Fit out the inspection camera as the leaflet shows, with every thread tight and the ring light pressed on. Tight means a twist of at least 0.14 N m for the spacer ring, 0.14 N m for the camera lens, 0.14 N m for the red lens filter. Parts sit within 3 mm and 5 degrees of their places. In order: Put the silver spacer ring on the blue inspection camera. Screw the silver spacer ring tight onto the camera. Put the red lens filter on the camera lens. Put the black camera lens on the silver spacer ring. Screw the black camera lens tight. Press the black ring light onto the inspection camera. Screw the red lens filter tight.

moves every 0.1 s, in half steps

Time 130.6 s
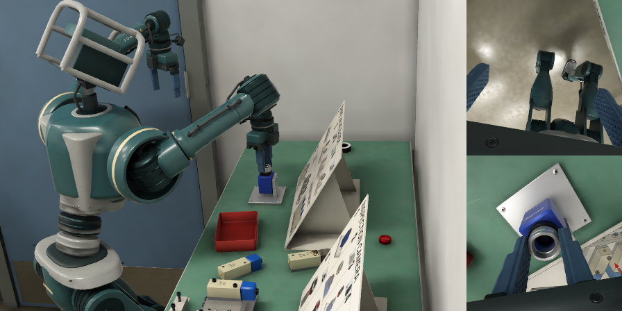C523 R505709698500600500563500577030e503627628 L434655735500600500561500421110e375634766

R503500500499608498500
R503500500500568500500
hold
hold
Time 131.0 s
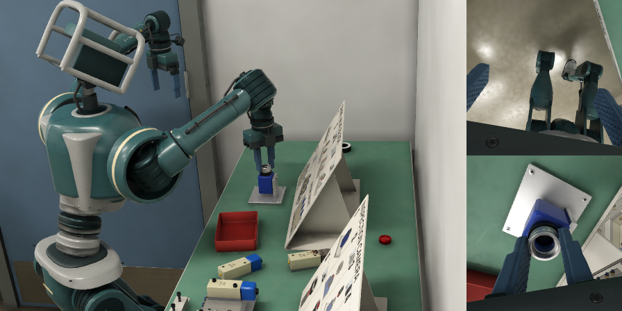C523 R505709698500600500589500546030e502625630 L434655735500600500561500421110e375634766

hold
R502500499500484500515
R502500499500464500514
R498500501500430500500
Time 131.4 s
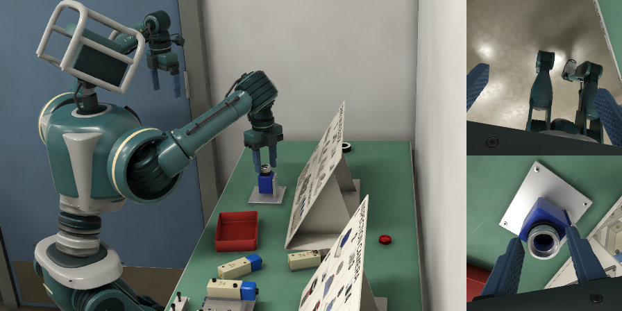C523 R505709698500600500578500562044e502625629 L434655735500600500561500421110e375634766

R498500501500398500500
R500502500500384500500
R502500499500384500500
R500500500500382500500e509516495
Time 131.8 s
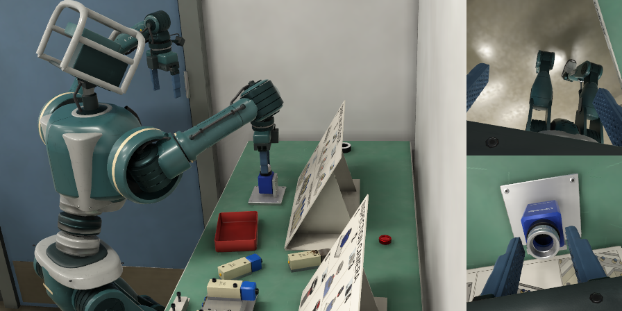C523 R506709698500600500502500600044e505630627 L434655735500600500561500421110e375634766

R500500500500382500500
R500500500500382500500
R500500500500382500500
R501500502501382502500
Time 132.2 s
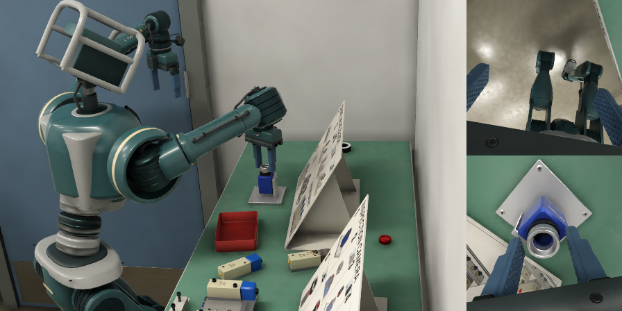C523 R506709699500600500423500564044e507634626 L434655735500600500561500421110e375634766

R500502500501384502500e506514495
R500500500500382500500
R498500501500382500500
R500500500501384502500
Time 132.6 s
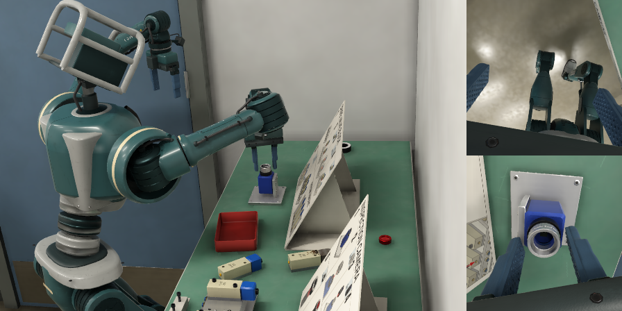C523 R505709699500600500402499480044e508638626 L434655735500600500561500421110e375634766

R502500499501382502500
R500500500500382500500e503510497
R500500500502382499500
R499502498500384500500
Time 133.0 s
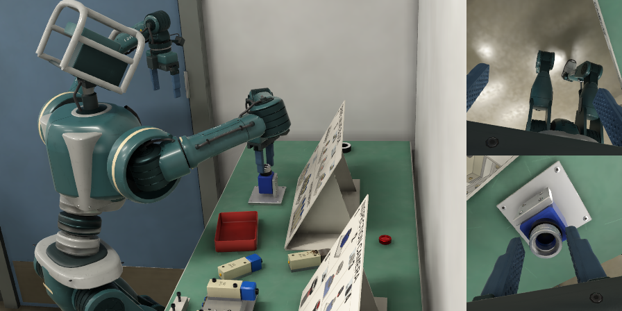C523 R505709699500600500455500411044e509641625 L434655735500600500561500421110e375634766

R499502498500384500500
R501500502501382502500
R500500500500382500500e500506500
R500500500500384500500
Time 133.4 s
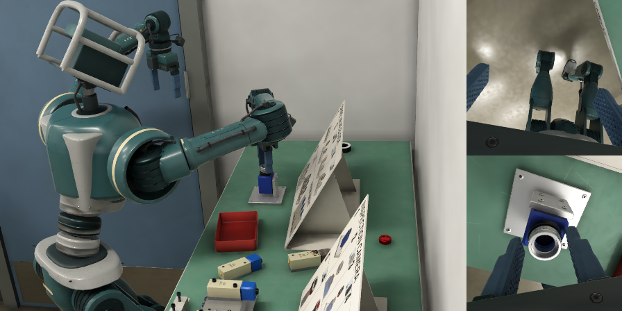C523 R505709699500600500542500409044e510644624 L434655735500600500561500421110e375634766

R498498501500392500480
R500500500500448500500
R502500499500512500500
R502500499500566500500
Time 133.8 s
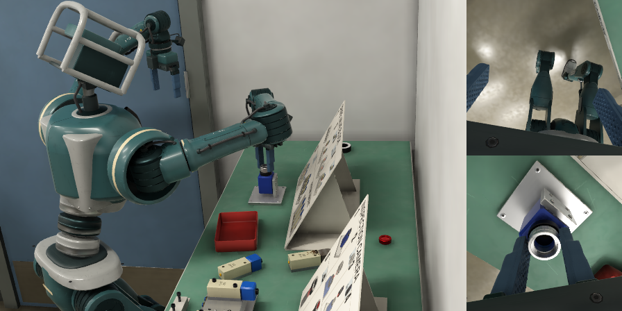C523 R505709698500600500560500420031e510645624 L434655735500600500561500421110e375635766

R498500501500600500500e497486503
R498500501500614500500
R498500501500616500500
R498500501500616500490
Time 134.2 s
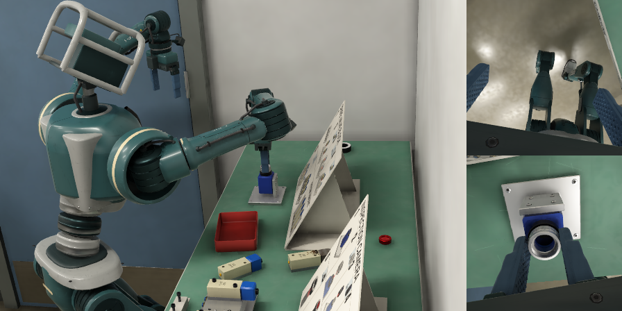C523 R505709698500600500479500402031e510643624 L434655735500600500561500421110e375634766

R500500503500616500500e495486504
R500500503500614500500
R500500503500614500500
R500500503500616500500
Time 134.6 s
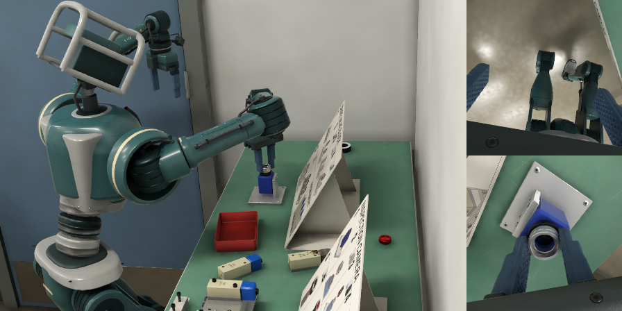C523 R505709698500600500411500454031e509640625 L434655735500600500561500421110e375635766

R498502504500614500500e495482507
R500502506500616500500
R501502504500616500500
R501502504500618500500
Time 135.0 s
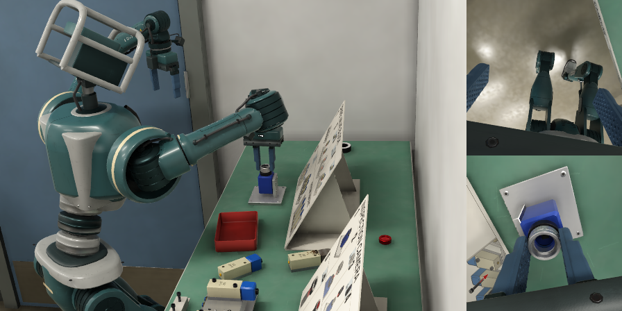C523 R505709698500600499408500540031e508637626 L434655735500600500561500421110e375634766

R501500504500616500500e491482505
R501500504502616499500
R501502504502614499500
R501502504500614500500
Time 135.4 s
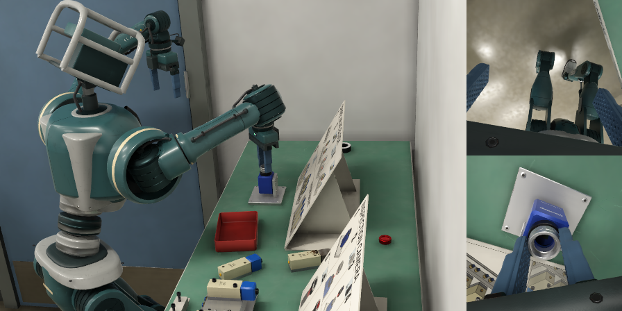C523 R505709698499600500473500596031e506633626 L434655735500600500561500421110e375634766

R503502503499616498500e488478510
R503502503499616498500
R503502503499616498500
R501502502499614498500
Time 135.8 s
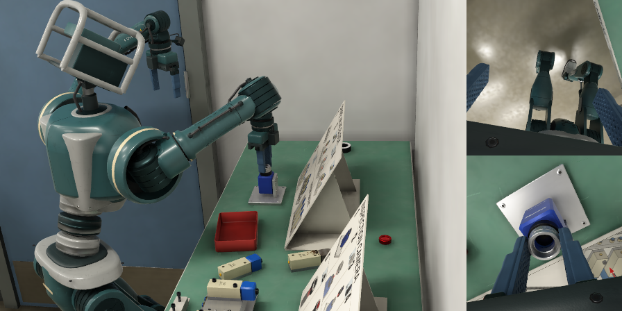C523 R505709698500600500557500582031e504629628 L434655735500600500561500421110e375634766

R501502502500608500500
R501502502500566500500
R501502502500524500500
hold
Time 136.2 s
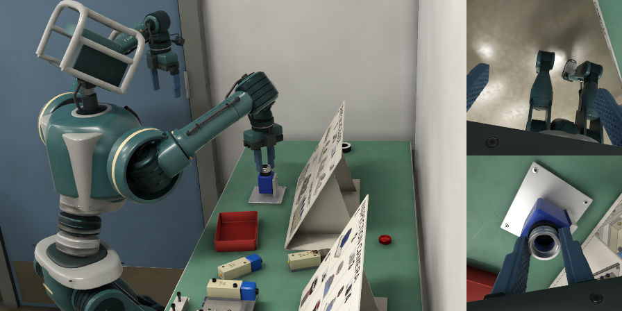C523 R505709698500600500585500552031e502626629 L434655735500600500561500421110e375634766

hold
R501502502500484500515
R501502502500462500513
R502500499500428500500e505510496
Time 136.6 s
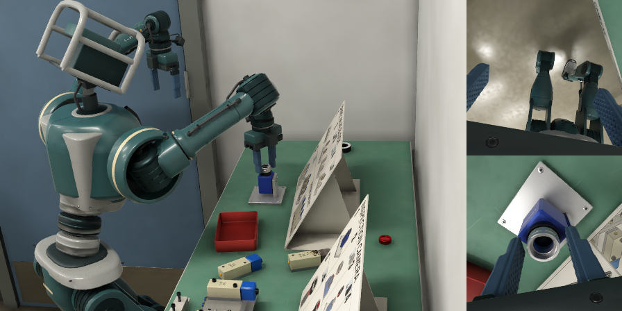C523 R505709699500600500573501569044e503627629 L434655735500600500561500421110e375634766

R500498500500398500500
R500500500500384500500
R500500500500382500500
R500500500501384502500
